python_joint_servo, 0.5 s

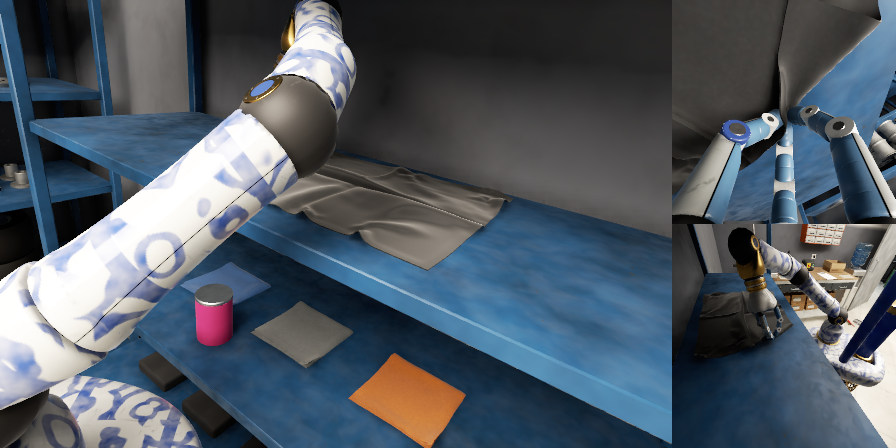R joints -17 54 94 63 -35 104 -79, 256 431 1243, -38 7 -92, -92 12 38, 4, tips 0 -7 148, 11 6 147, -9 6 148. Torso joints 591. Camera 295 -276 1424, 15 91 -39, 99 -13 10
arm.servo_j([-0.305, 0.934, 1.640, 1.102, -0.605, 1.820, -1.373])
arm.gripper.move(0.004)
arm.move_thumb(0.000, -0.007, 0.148)
arm.move_index(0.011, 0.006, 0.147)
arm.move_middle(-0.009, 0.006, 0.148)
torso.move(0.591)

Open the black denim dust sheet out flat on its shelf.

arm.gripper.move(0.051)
arm.move_thumb(0.000, 0.030, 0.120)
arm.move_index(-0.029, -0.017, 0.108)
arm.move_middle(0.032, -0.019, 0.106)
